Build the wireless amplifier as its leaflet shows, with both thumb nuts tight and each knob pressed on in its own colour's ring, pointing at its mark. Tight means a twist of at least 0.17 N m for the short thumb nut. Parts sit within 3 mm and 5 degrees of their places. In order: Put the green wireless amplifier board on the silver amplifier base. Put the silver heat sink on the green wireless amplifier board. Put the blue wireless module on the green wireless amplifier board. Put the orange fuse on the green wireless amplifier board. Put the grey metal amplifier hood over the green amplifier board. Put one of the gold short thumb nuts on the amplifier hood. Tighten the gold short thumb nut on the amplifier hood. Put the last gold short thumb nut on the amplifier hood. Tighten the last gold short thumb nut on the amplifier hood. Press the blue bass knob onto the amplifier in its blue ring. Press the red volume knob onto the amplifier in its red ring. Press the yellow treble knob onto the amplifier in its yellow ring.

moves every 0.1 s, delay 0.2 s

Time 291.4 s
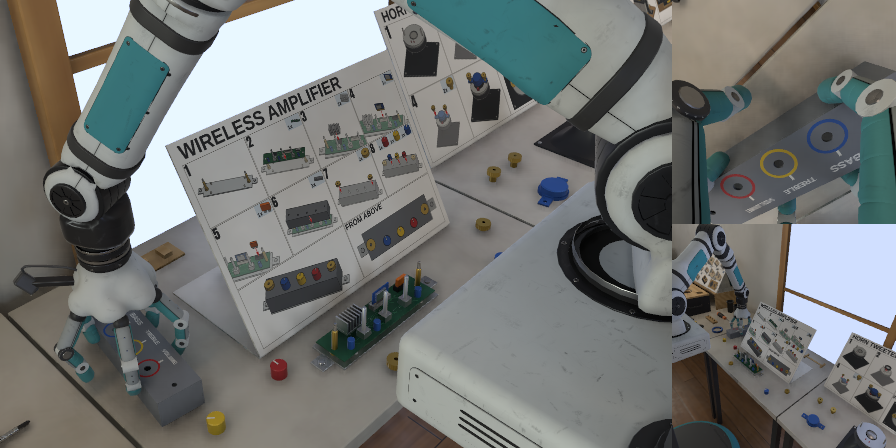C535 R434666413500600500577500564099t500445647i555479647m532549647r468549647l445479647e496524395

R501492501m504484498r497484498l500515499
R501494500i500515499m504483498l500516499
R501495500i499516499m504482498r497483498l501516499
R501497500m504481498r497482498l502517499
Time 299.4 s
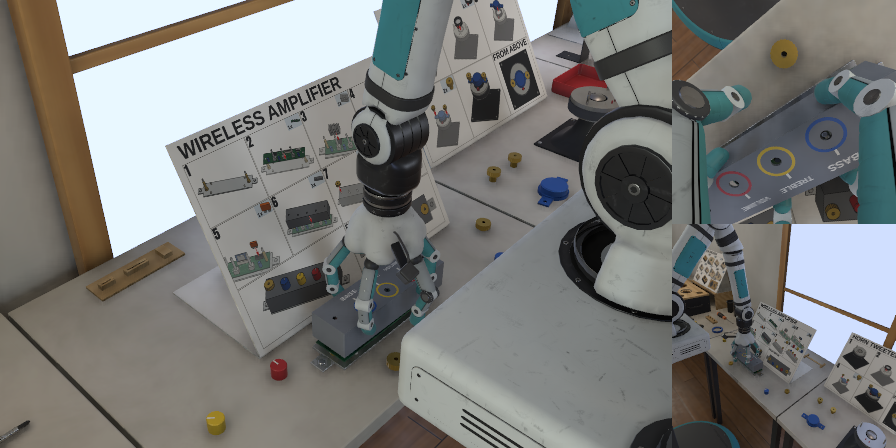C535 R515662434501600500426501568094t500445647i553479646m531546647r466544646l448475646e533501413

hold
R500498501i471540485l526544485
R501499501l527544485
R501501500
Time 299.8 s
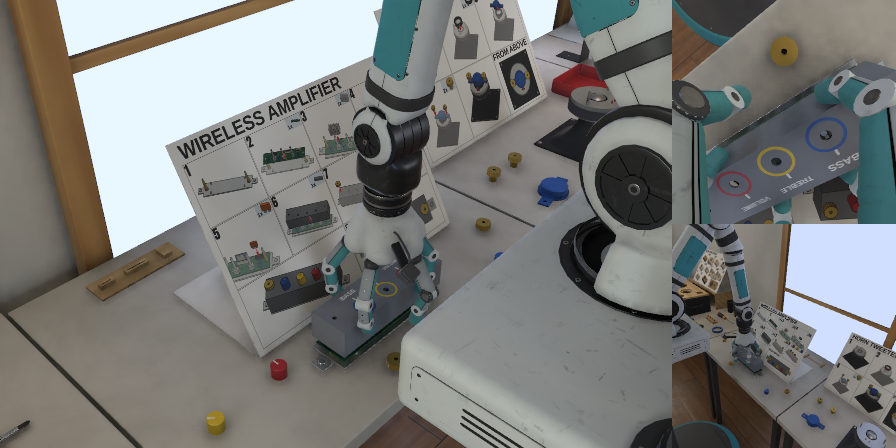C535 R515662434501600500425500566094t500445647i553479646m531546647r466544646l449475646e533501413

Ri471540484r509458486
R501499500i470540484
Rr509459486
Ri470541484
hold
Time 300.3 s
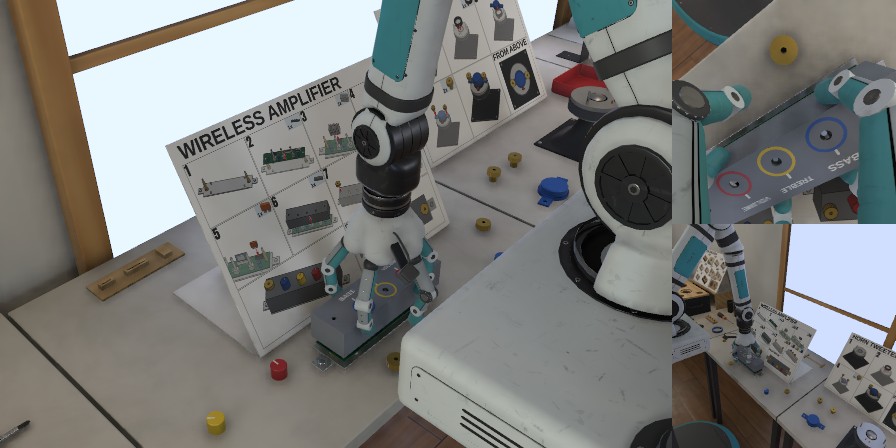C535 R515662435501600500425500566094t500445647i553479646m531546647r466544646l449475646e533501413

hold
R502499499
R502500499r510459487
hold
R501501500
R501501500
R501501500
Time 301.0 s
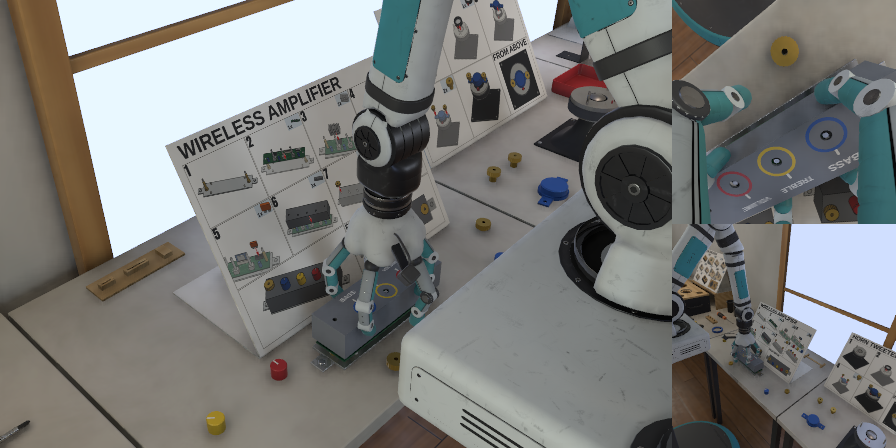C535 R515662434501600500425500566094t500445647i553479646m531546647r467544647l450476646e533502414

R501501500r510459487
R501502500
R501502500r510460487
R501501499
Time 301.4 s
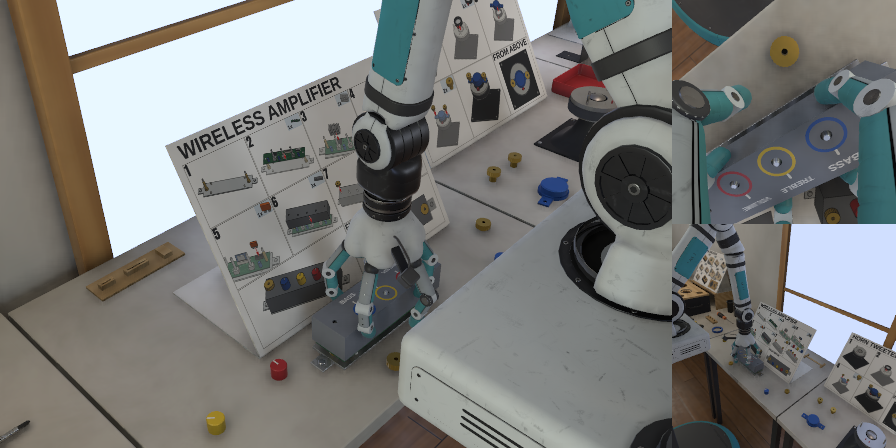C535 R515663435501600500425500566094t500445647i553479646m531546647r467544647l450476646e532502414

R501501499r511460487
R501502499
R501503500
R501502500i470541484l525543485
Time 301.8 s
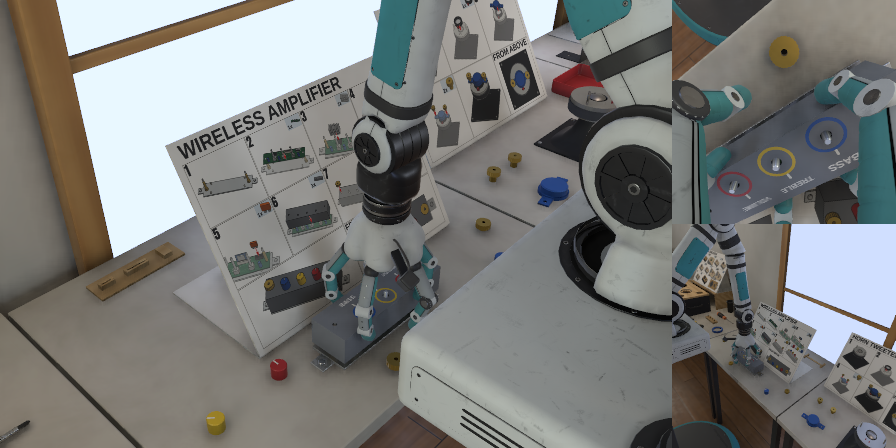C535 R515665434500600500425500566095t500445647i553479646m531546647r467544646l450476646e532503415

R501502499
R501501499l524543485
R501501500
Ri470541484
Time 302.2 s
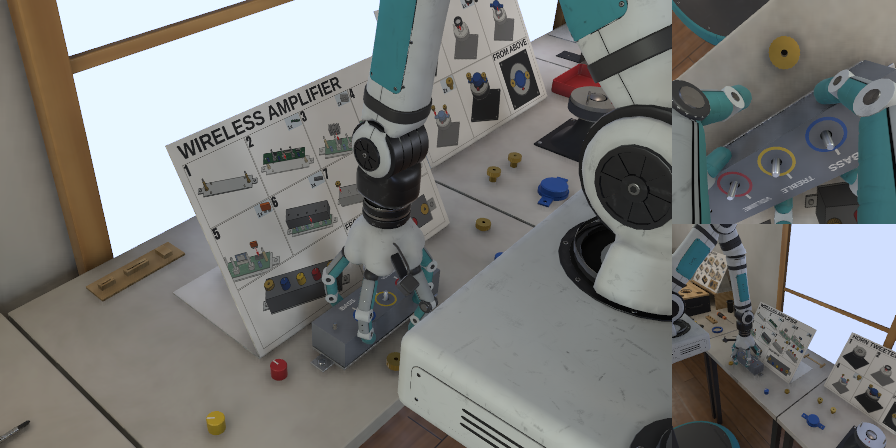C535 R515666435500600500425500566094t500445647i553478646m532546647r467544646l450476646e531504416

hold
R501499499i470541484r511460487
Rl523543485
Rt500498500i472540485m501455486r510461488l522542486
R502499499t500495500i475540486m504457487r508464489l518542487
Rt500498500i472540485m502456486r509462488l520542487
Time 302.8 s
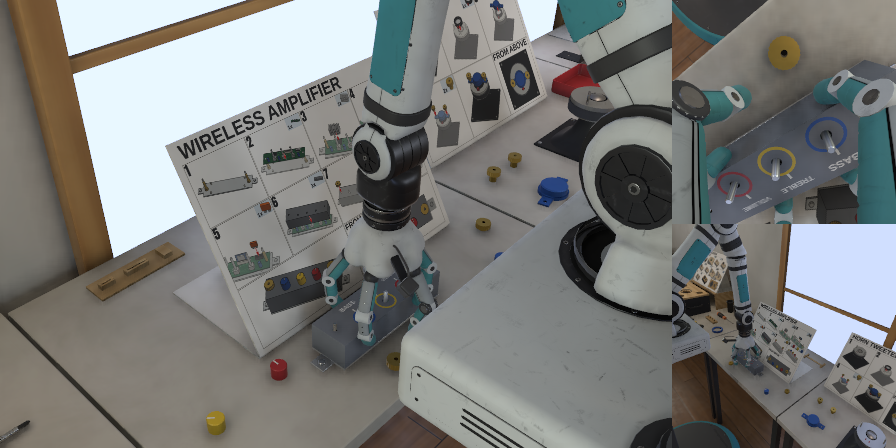C535 R515667435500600500425500566095t500445647i552478646m532546647r467545646l451476646e530505417

R503499498t500497500i475540487m504458487r507465490l516541488
R503498497t500499500i474540486m504457487r508464490l517541488
R503498497t500496500i478539488m506459489r505467492l512541490
R504498497499499500500t500500499i476539487m505458488r506465491l514541489
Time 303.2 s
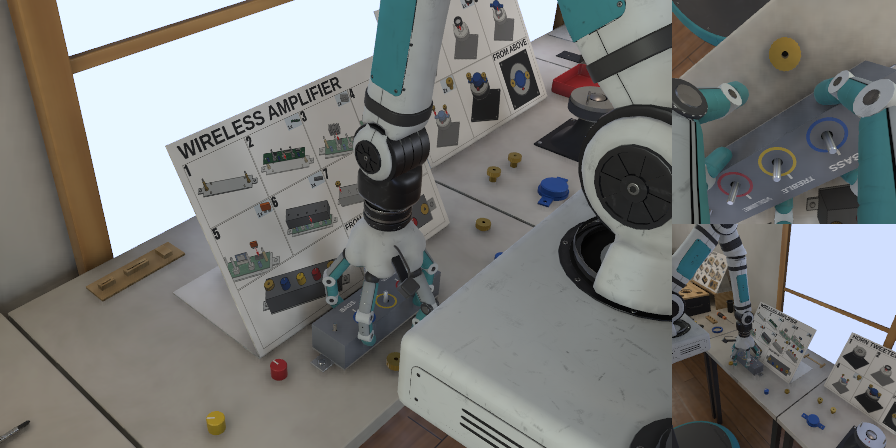C535 R515667434500600501425500567098t500441647i553479646m532547646r467545646l451477646e530505417

R504498496t500497500i480539488m507460489r504468492l510540491
R504498496t500501500i479538487r504466491l510539490
R504498496t500497500i482537489m509461490r502469493l507536492
R504498496t500494500i487536491m512463492r499471495l501534494
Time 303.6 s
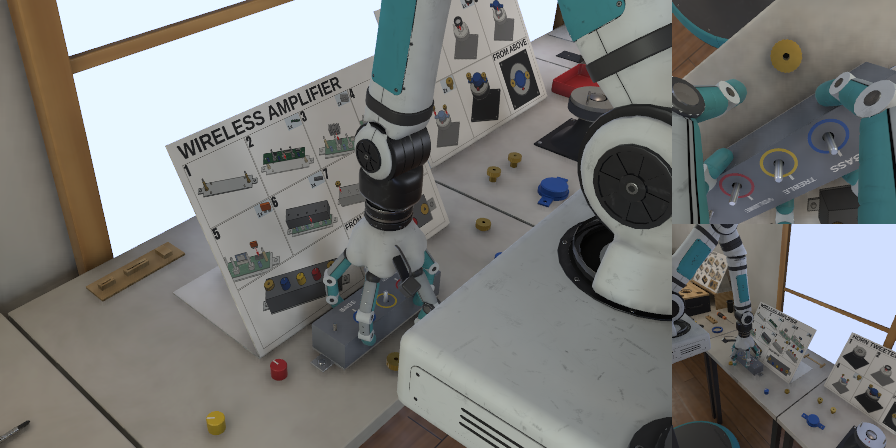C535 R516667434500600500426500567102t500439646i553481646m532548646r467547647l451478646e531505417

Rt500491500i492534494m515466494r495475497l495533496
Rt500489500i498532496m519470496r492478499l489531497
Rt500489500i505529497m522474497r488482500l482528497
Rt500491500i510526497m524475497r486483500l477525497
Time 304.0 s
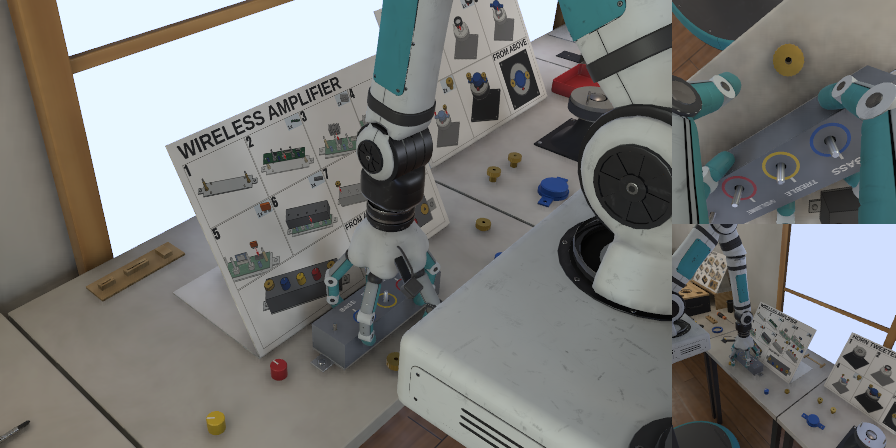C535 R516666433500600500426500567109t500434647i553484646m533552647r466550647l449481646e531504417

Rt500495500i516523497m524475497r485483500l475522496
Ri520520497m519476497r486483499l474519495
Ri523519495m514475496r489484499l476519493
Ri524517494m510476497r491485499l479517493
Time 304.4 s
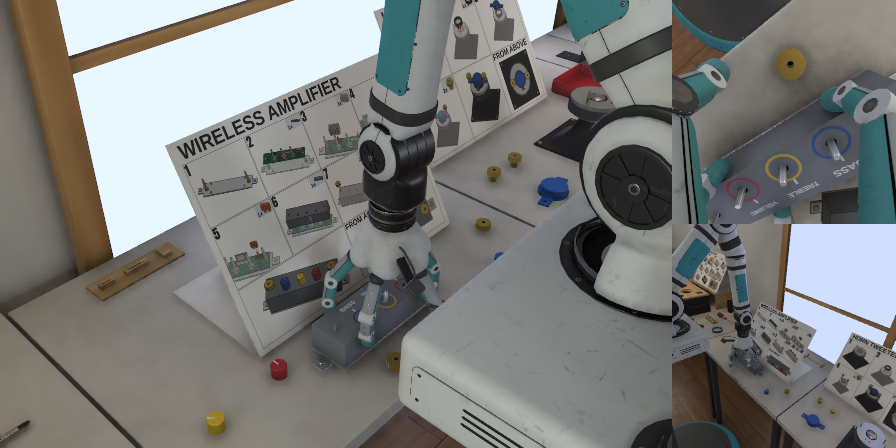C535 R517666433501600500426501567135t500422647i555488649m552556647r455556648l435486649e531504416

Ri524516493m508477497r491486499l482515493
Ri521514493m507478497r492487498l485514493
Ri518512494m505479498r493488498l488512494
Ri513511494m504480498r495489498l491511495
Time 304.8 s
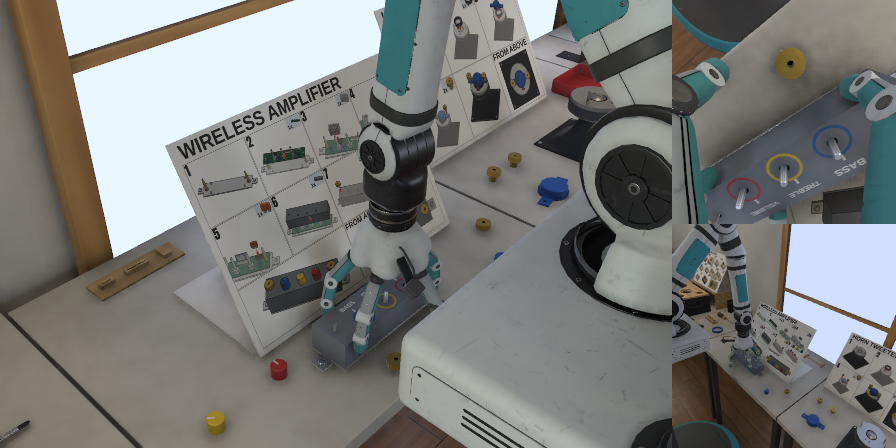C535 R517666433501600500426501567138t500422647i573487648m554556647r451556648l422486647e531504416

Ri509510496m503482499r496490499l494511497
Ri506509497m503483499r497492500l496510498
Ri505508497m502484499r498493500l498509498
Ri504507498m501485500r499494500l499508499
Ri503506498m500486500r500495500l500507499
R501494499i502505499m499487500r501497500l501506500e500494499
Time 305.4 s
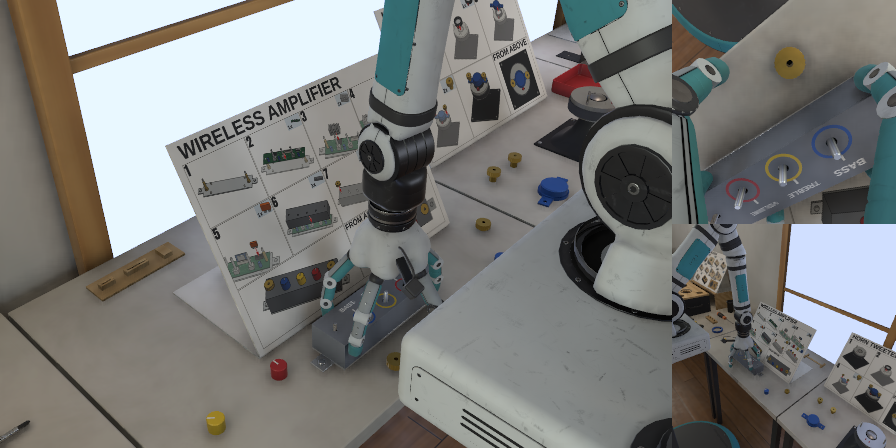C535 R517666433500600499426501567139t500421647i581486645m554555646r448555647l418485645e531504417

R501486499i500504499m498488500r501498500l502506500e500487499
R501478499i499503500m497489501r502499500l503505501e501480498
R501474499i499502501m496491501r502500500l505504501e503475496
R501474500i498502501m495492501r502500500l505502501e503476496
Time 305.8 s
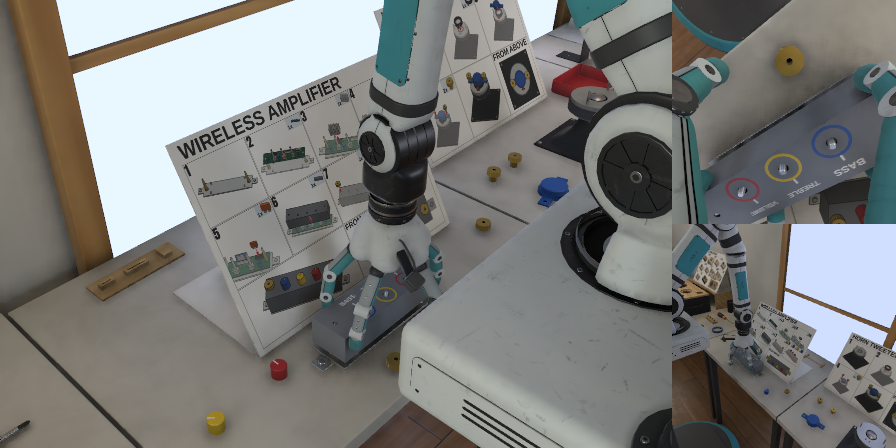C535 R517663433500600500426501567138t500421647i581484645m554555646r449556647l419485645e531502416

R501477500i497502501m494494501r502501500l506501501e501478498
R501479500i496501501m493495502r503501501l506500502e500479499
R501480500i496500501m494496502r502502501l505499502e500480500
R501481500m495498501r503505500l503494501e499481501
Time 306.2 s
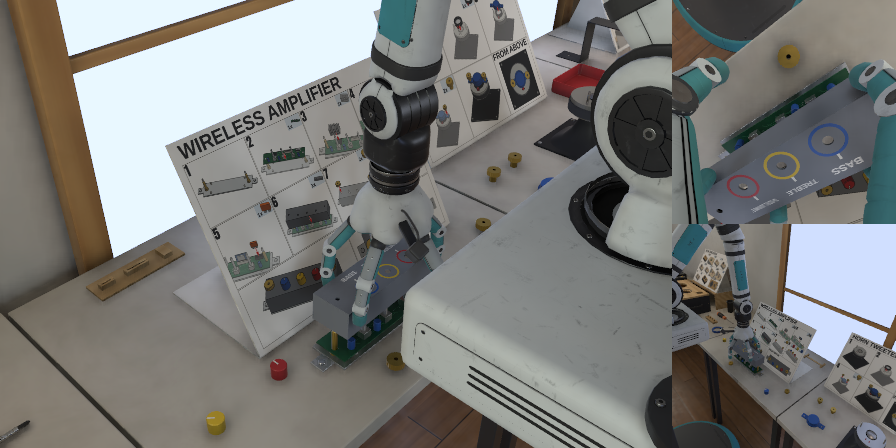C535 R517652433500600500425501566137t500421647i578483646m552555646r451558647l423485646e532491415

R501486500i497495501m496505500l501492500e496485505
R501493500i498494500m498510499l499493499
Ri499494500m500510499
hold
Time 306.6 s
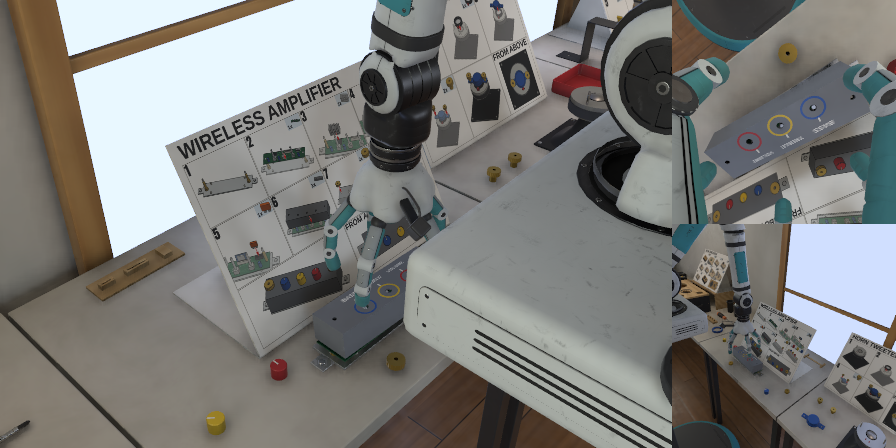C535 R516645433500600500425500566135t500422647i575480647m545555648r454562647l427479647e531483416

Rl500499500
R502499499
Ri501500500m501501500
R501501500500501500500
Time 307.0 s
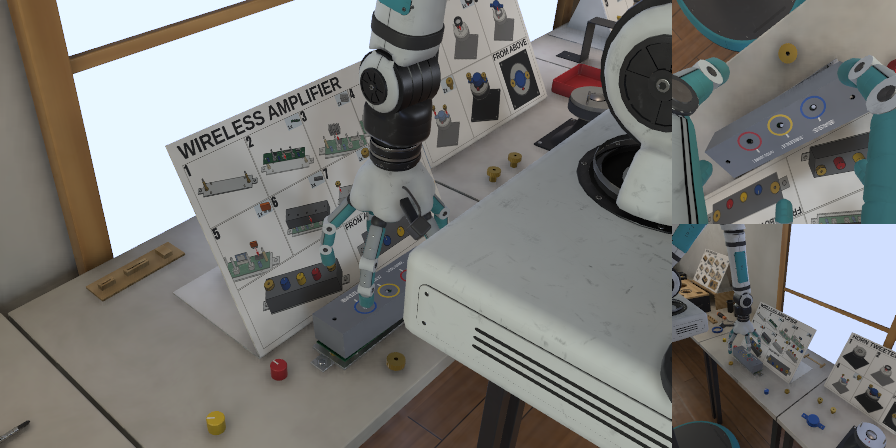C535 R517645433500600500425500566139t500422647i574476647m545563647r454563647l426476646e531483416

R501503500t500499500i502499500m501501500r499501500l499500500
R502505501500501499500
R503506501499502498500t500499500m501501500r499502500l498500500
R503508501499503497500t500498500i501500500m501502500r499502500l498499500
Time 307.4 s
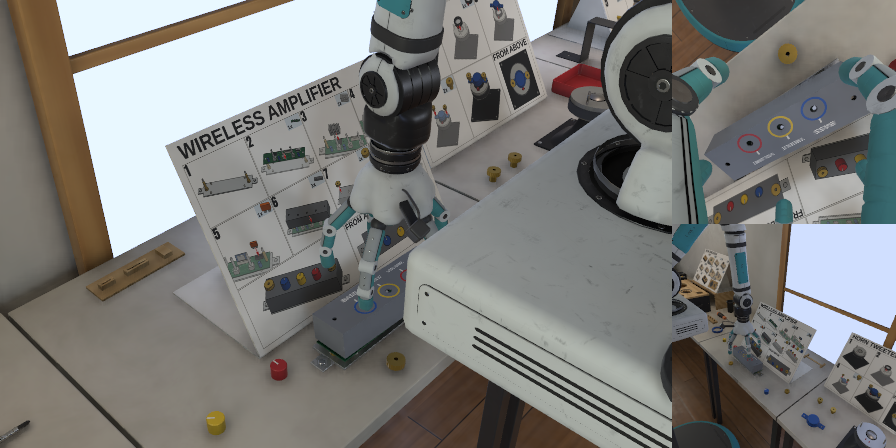C535 R517646433501600500426501567141t500421647i575476647m546564647r454563647l425476646e531484417

R503509502499504497500t500499500
R503509501499504498500t500498500i502499500m502502500r498502500l498499500
R502509501500503498500t500499500i501500500m501501500r499501500
R503510500500502498500t500498500i502499500m501501500r499501500l498500500
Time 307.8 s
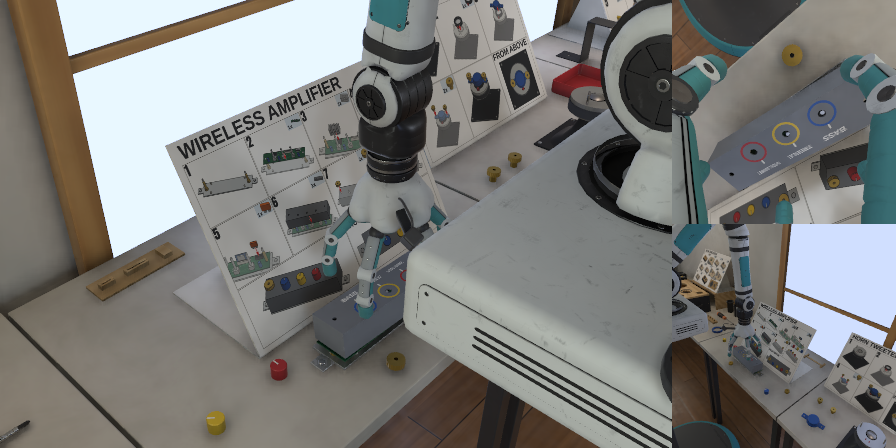C535 R518650434505600498429505570145t500419647i576475647m547565647r453565647l423475646e528487420

R502511500499502498500r499501500
R502513501l499500500
R502514500
R502513499
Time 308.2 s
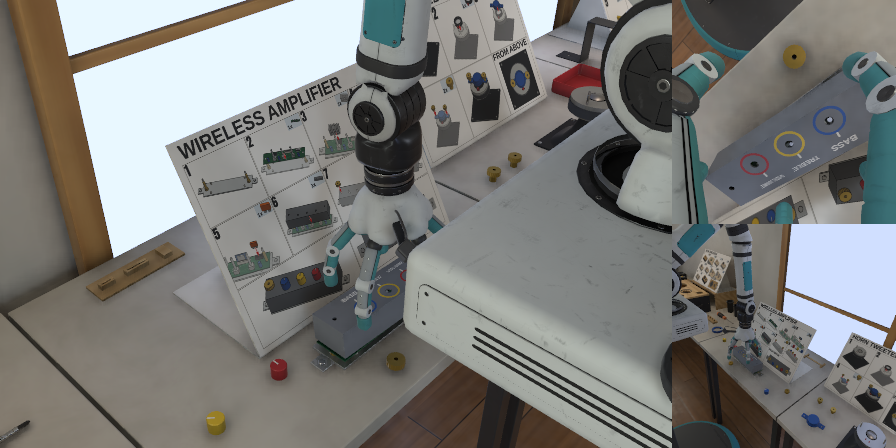C535 R518655434508600497432508573150t500417647i579474647m548567647r451567647l421475646e525492423

R502511499
R502508499
R502505500
hold
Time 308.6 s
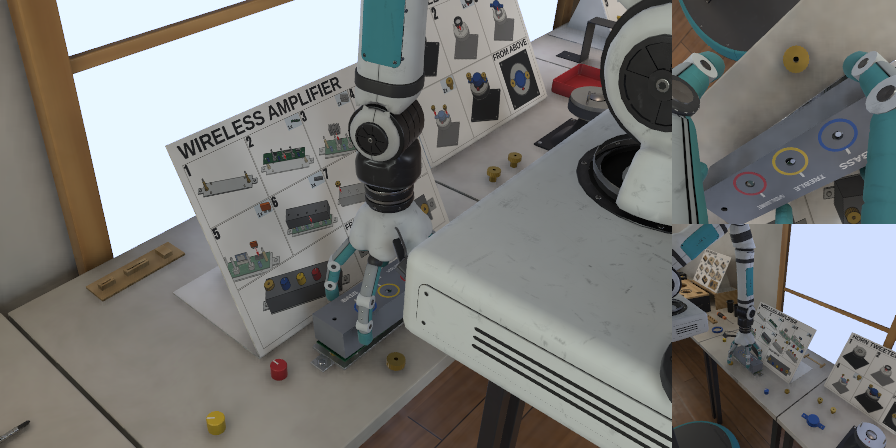C535 R519661434508600496432508573150t500417647i579474647m549567647r451568647l421475646e522497427

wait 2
R500499500t500504500i497501500m498498500r502497500l504501500
Rt500506500i494502500m497495500r504495500l506502500
R500500501i496502500m498497500r503496500
R500500501t500504500i496502500m497496500r503496500l506502500
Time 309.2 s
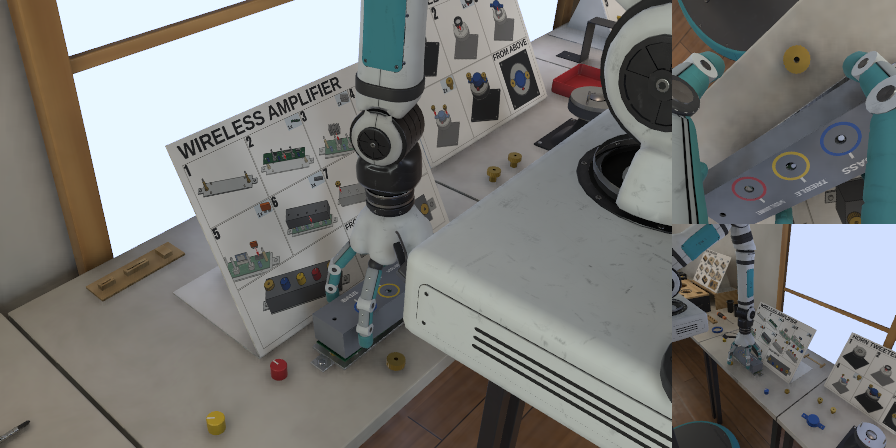C535 R519662434508600497432508573149t500418647i578474647m548566647r451567647l422475646e521498428

R500499501t500506500i494502500m496495500r504495500l505502500
R500499501t500508500i491503500m495493500r505493500l506502500
R500500501t500508500i490503500m494492500r506491500l508502500
R500500501t500507500i496501500m494492500r503496500l506501500
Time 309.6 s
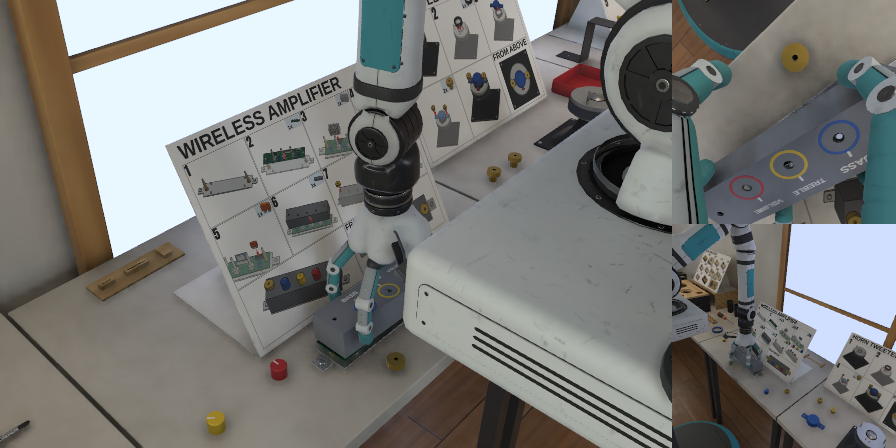C535 R518662434508600497432508573134t500425647i572477647m544561647r456561647l429477646e521499428

Rt500506500i496501500m498497500r503496500l506502500
Rt500502500i499500500m500500499r500499500l501501500
Rt500499501i491503500m495493500r506492500l509504501
Rt500508501i478507499m487482499r513482499l522507499
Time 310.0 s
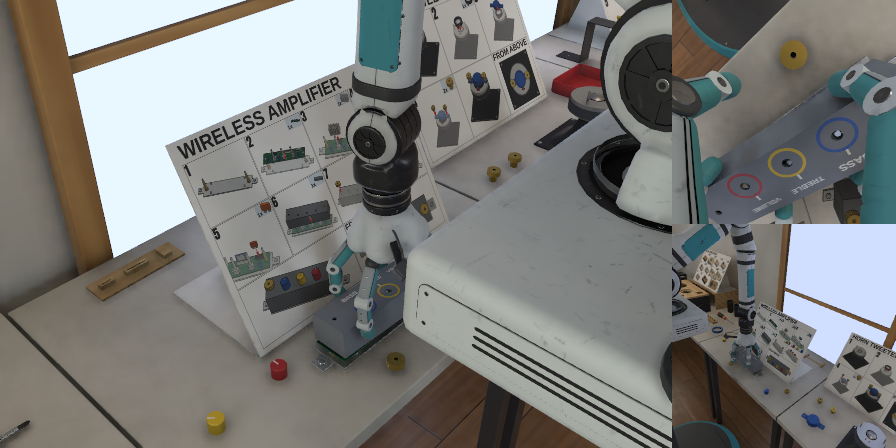C535 R518662435508600497432508573116t500434647i564479647m538553647r461554647l436479646e521499428

Rt500520499i465512494m479470494r522470494l535512494
R501499500t500524497i464514491m477467491r523467491l536514491
Rt500516497i473514492l527515492
Rt500489501i517504502m504500500r496500500l484504502
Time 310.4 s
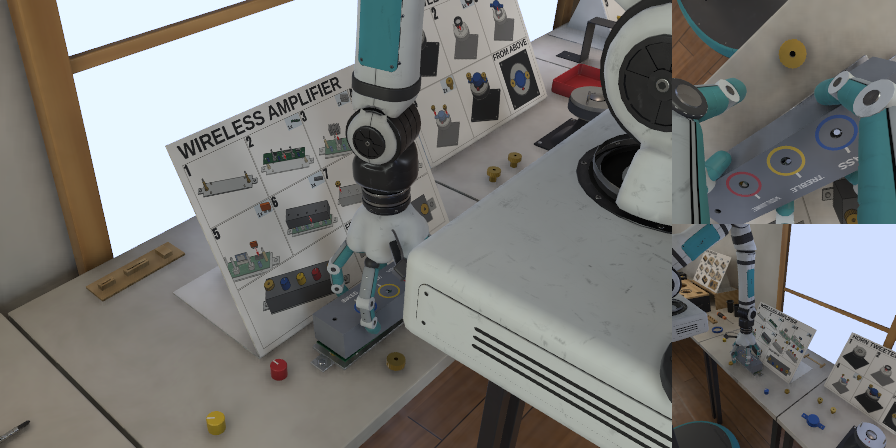C535 R518662435508600497432508573100t500443647i549479646m533549647r467548647l452479646e521499428

Ri525505502m506501500r494502500l476505502
Rt500486501i527506502m507501500r493501500l473506502
Ri520505500r494499500l480505500
Ri512505499m505497500r495497500l488505499
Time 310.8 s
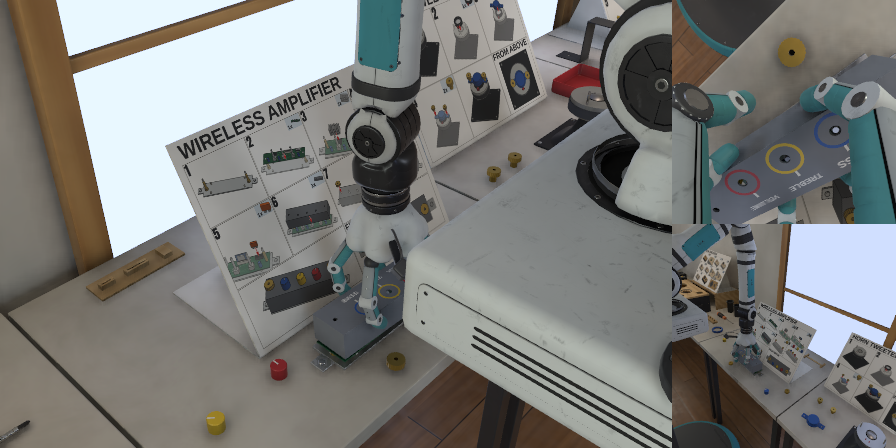C535 R518662435508600497432508573093t500450646i541477646m531548647r469548647l459477646e521499428

Ri507505499m504496500r497496500l493505499
Ri502505499m503495500r498495500l497506499
Ri500506500m502494500r499494500l500506500
Ri498506500m501493500r499493500l502506500
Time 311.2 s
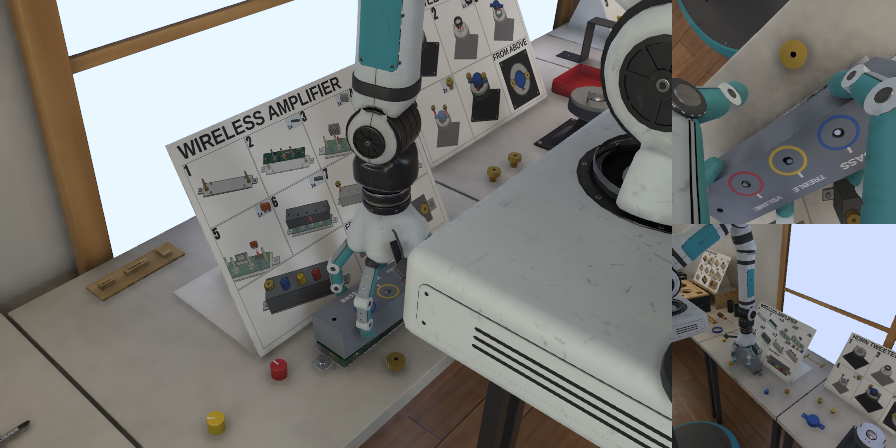C535 R518662435508600497432508573106t500441647i564480647m535551647r464551647l436480646e521499428

Ri496506500m501492500r499492500l504506500
Ri495507500r500491500l505506500
Ri493507500m500491500l507507500
Ri492507500m500490500r500490500l508507500
Ri491508500r500489500l509507500
Ri489508500m499489500l511508500
Ri488509499r501489499l512508500
R501499500501500501500i488509499m499488499r501488499l512509500
R501499500501499502500i489509499r502488499l512509499
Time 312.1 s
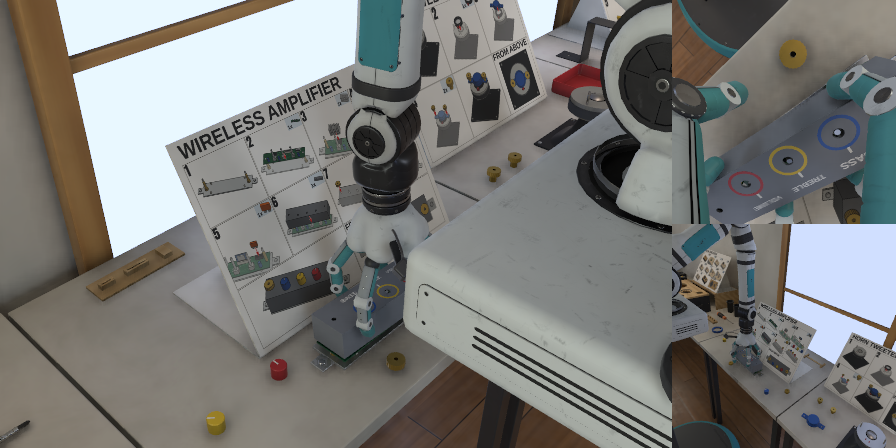C535 R518662435508600497432508573105t500441647i562480646m536550647r464550647l438480646e521499428

R500498500501498502500i489510499m498487499r502487499l511510499
R501498501501498502500i489510500l511511499
R501498501502498503500i489511500m498487499r502487499
R501499500i489511500m498486499r502486499
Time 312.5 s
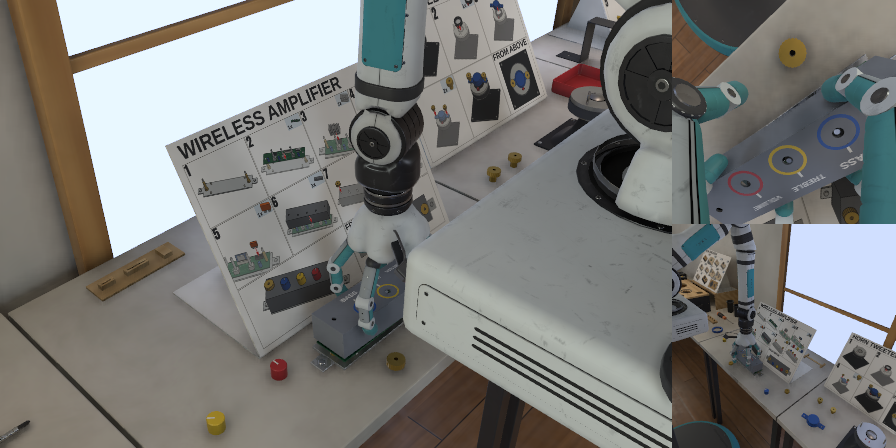C535 R518662435506600498431506572105t500441647i558480646m536550647r464550647l443480646e522498428

R500499499501499502500r503486499l510512499
Ri489512499m497485499r503485499l510512499
Rl511512499
Rm497484498r503484498
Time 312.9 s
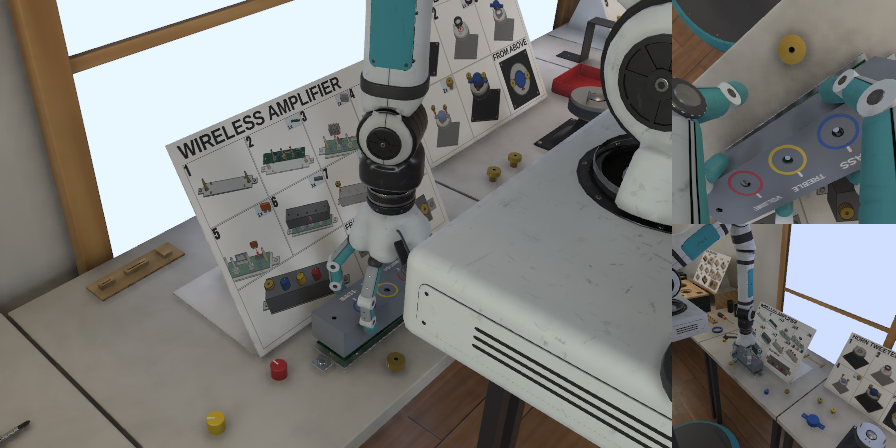C535 R517662435503600499429502570105t500441647i556480647m536550647r464550647l443480647e522498428

Ri489513498r504484498l511513498
Rm497483498r504483498
Ri489514498m496483498l510514498
hold
R501499501500500499500m496482498r504482498l510515498
R501500501499500498500i490515497r505482498
R501500500498500498500m496481498
Rm495481498r505481498l510516498
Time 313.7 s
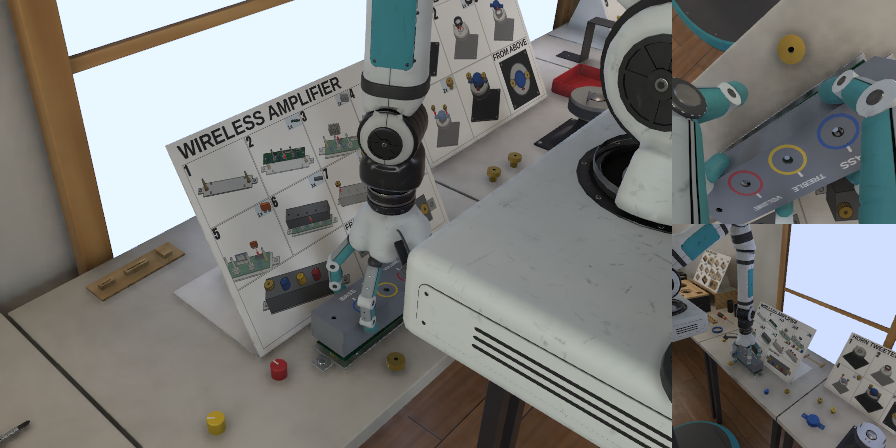C535 R517662436503600499429503570104t500441647i556480647m535550646r465549646l444480646e522498428

Ri490516498
Rm495480498r505480498
Rl510517498
Ri489517498m495479498r506480498
Rr506479498l511518498
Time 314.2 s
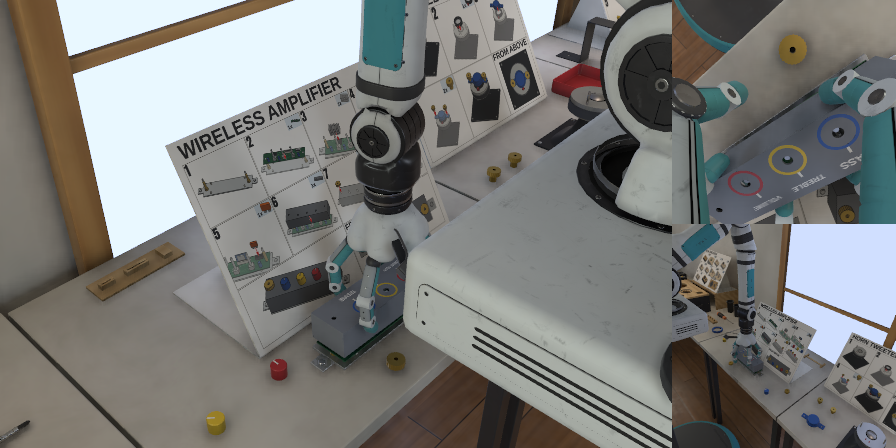C535 R517662436505600498429505570104t500441647i556480646m535550646r465549646l444480647e522498428

Rm494478498
Ri489518498e503500498
R501498500m494478497r506478497l511519498e505500496
Rm494477497r507478497e506500494
Ri489519498r507477497e507500492
Rm493477497l511520497e508502490
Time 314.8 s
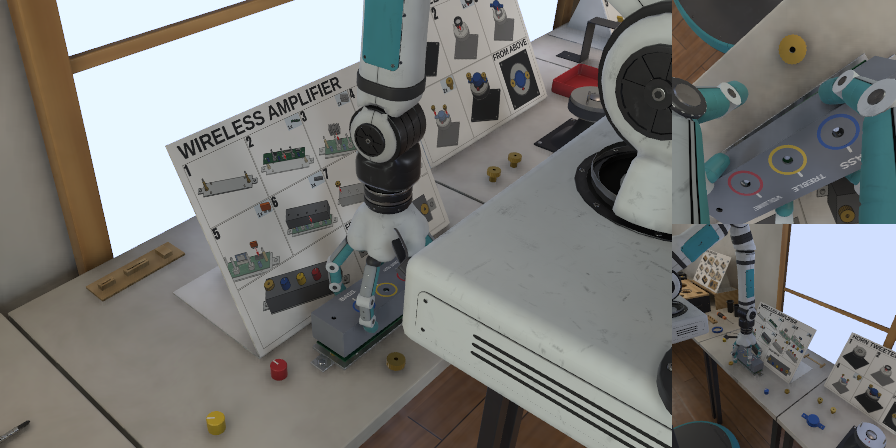C535 R517662436505600498429505570104t500441647i556480646m535549647r465549647l444480647e523499427

Rm493476497e510502488
Ri489520498r507476497e511502487
Rm493476496e511503487
Rm493475496r508476496l511521497e511504487
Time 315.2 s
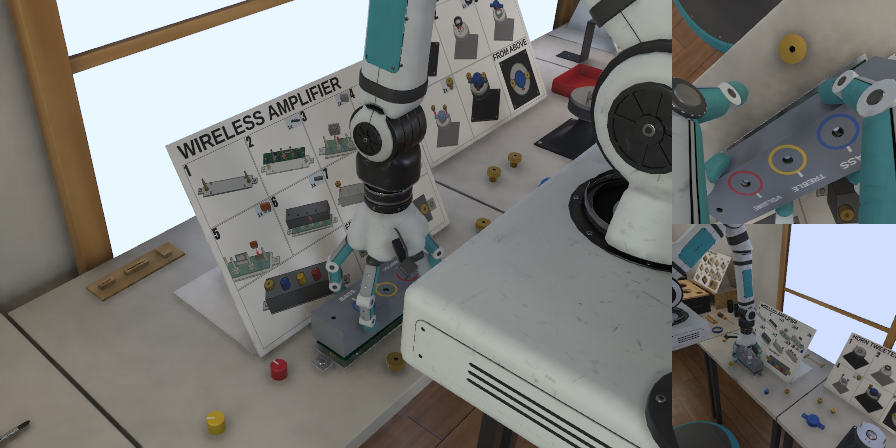C535 R517662436505600498429505570104t500441647i556480647m535549647r465549647l444480647e526499423

Ri489521497r508475496e512504486
Re511505487
Rm492474496l511522497e510505488
Rr508474496e509505490
